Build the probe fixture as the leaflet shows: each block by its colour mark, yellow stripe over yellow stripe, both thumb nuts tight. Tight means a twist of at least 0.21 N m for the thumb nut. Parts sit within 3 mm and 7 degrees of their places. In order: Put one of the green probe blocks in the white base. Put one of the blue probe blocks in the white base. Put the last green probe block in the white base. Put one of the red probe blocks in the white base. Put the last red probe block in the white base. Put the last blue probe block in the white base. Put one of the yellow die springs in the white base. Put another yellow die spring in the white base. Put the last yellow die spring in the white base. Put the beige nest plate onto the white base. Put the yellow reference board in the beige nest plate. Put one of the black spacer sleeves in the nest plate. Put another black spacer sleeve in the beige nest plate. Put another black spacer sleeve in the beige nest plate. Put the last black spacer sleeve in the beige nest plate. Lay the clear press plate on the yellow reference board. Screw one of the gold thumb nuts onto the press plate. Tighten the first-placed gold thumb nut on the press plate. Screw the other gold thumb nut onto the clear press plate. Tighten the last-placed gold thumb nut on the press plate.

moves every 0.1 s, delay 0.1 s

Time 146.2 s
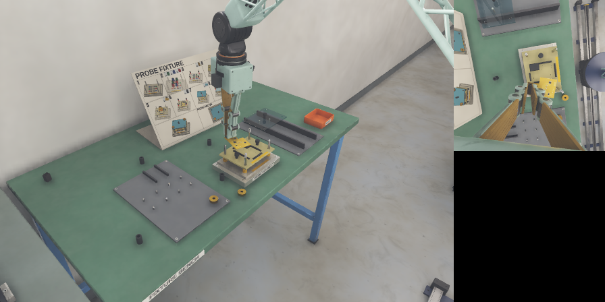C534 R508640486500600500556500417010e567488409

R517510503500486500500
R516518503500493500500
R511522502
R505518501
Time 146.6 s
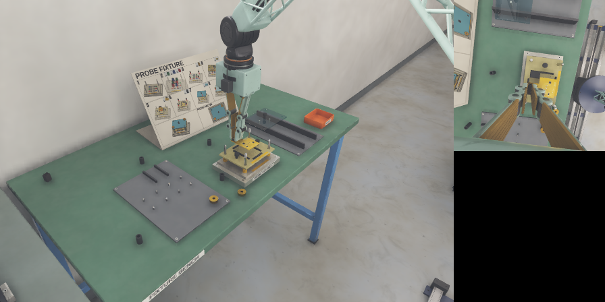C534 R514645488500600499574500433010e569489411

R502512500
hold
R500503500
hold
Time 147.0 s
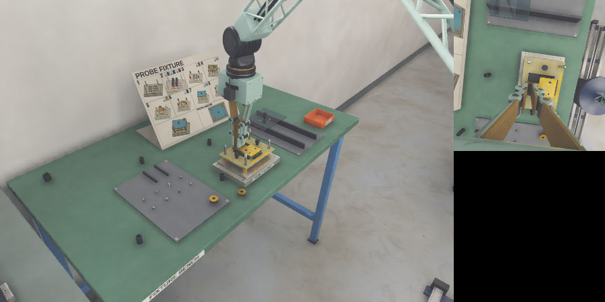C534 R516650488500600500574500433010e568491413

R500500500
R500500500
R500503500501499500500
R500506500
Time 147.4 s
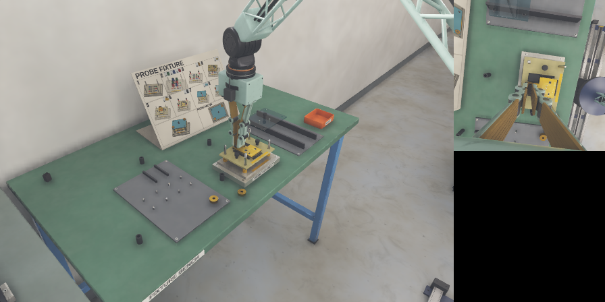C534 R516651488500600500574500433010e568491413

R500507499
R500505500
R500503500
hold
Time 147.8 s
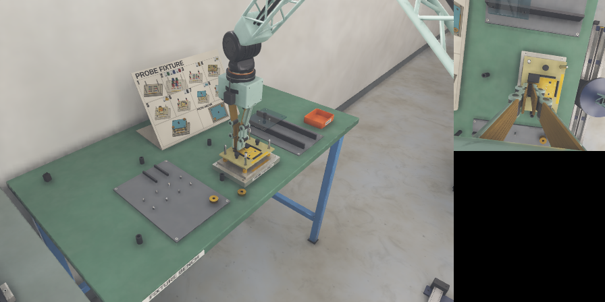C534 R516653488500600501575500434010e568492414

hold
R500502501500500500514
R500502501500500500509
hold
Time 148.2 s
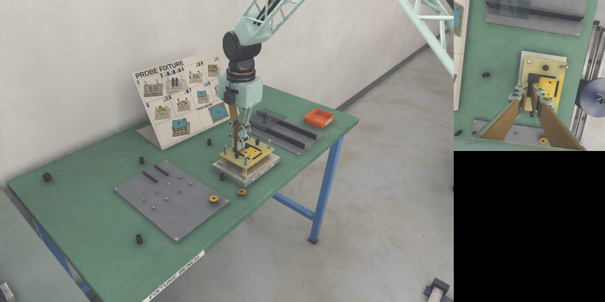C534 R516653488500600501575500434010e568492414

R500501500
R499494500
R498483500
R490472499
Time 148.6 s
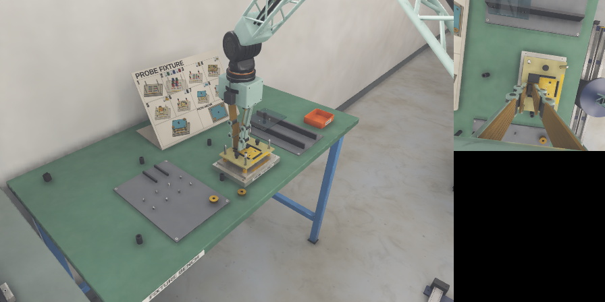C534 R516652488500600501575500434019e568492414

R478469499
R467477499499503500510
R463490499499508500500
R458502499500511500500
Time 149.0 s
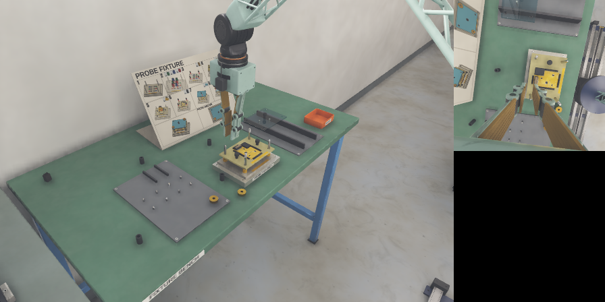C534 R507641487500600501574501432019e566489409

R452508499500510500500
R448511498500509501500
R448512498500509501500
R448511499501509501500
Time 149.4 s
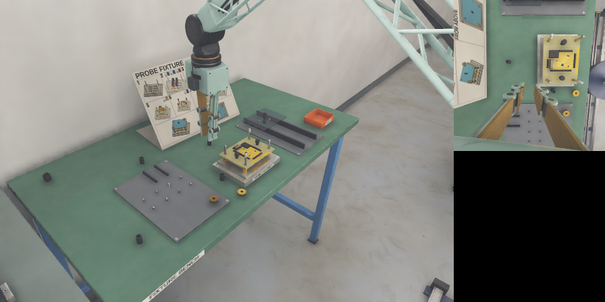C534 R490642487501600500564499423028e554499410

R447511499501509502500
R447511499501509502500
R447511498501509502500
R447512498501509502500
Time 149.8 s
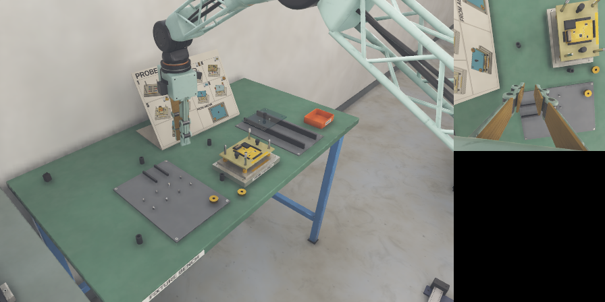C534 R465647486501600500551499414029e540515410

R447511499501509502500
R449511500501509502500
R453512499501508502500
R462511499501507502500
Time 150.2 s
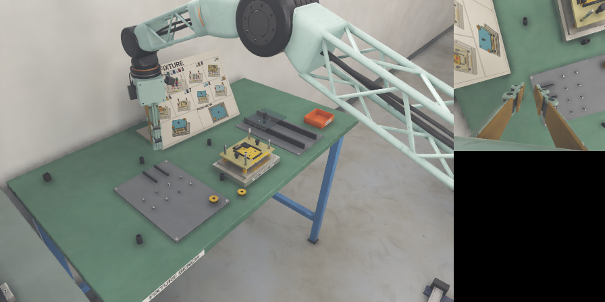C534 R442651485501600500539499408029e527536410

R473512500500505502500
R484512501
R492512501
R497509500
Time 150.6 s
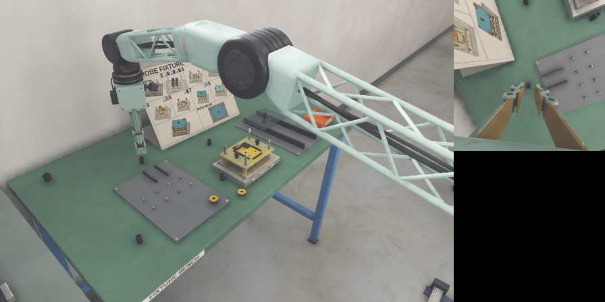C534 R430656484501600499532499405029e520555410

R499504501
hold
hold
hold
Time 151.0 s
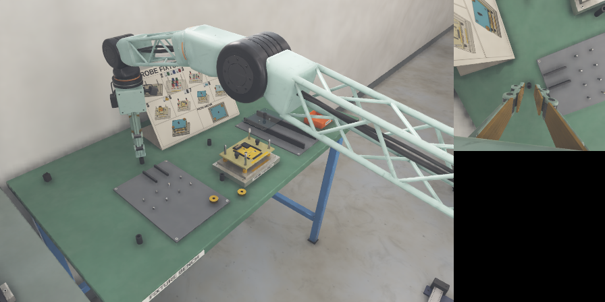C534 R429658484500600500532500405029e520556410

R500507500
R500514501
R500518501
R500515501501501500500
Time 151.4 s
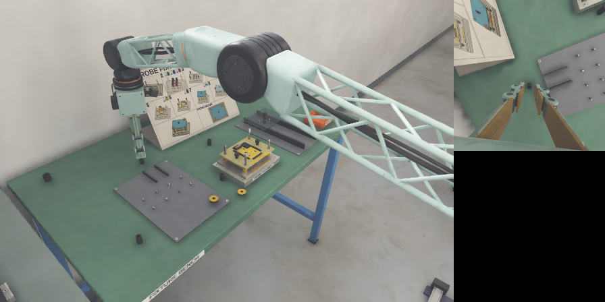C534 R429661485499600500532500405029e520557411

R500510500
R500507500500500500480
R500504501500500500500
hold
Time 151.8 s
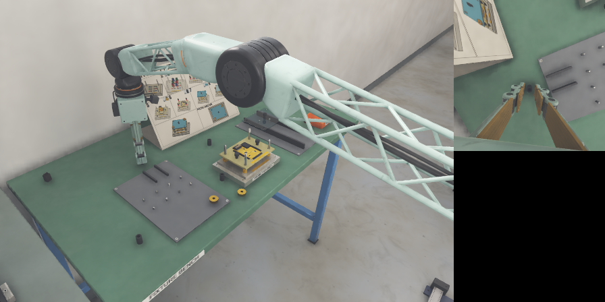C534 R429666485500600500531500405029e519560411

hold
hold
hold
hold
R501490500500500500504
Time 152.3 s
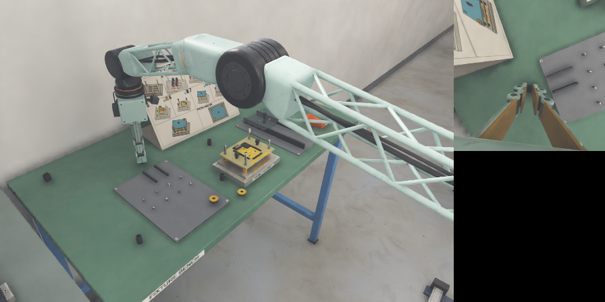C534 R429666485500600500531500405015e519560411

R505478500
R515468499
R525468498
R536475497
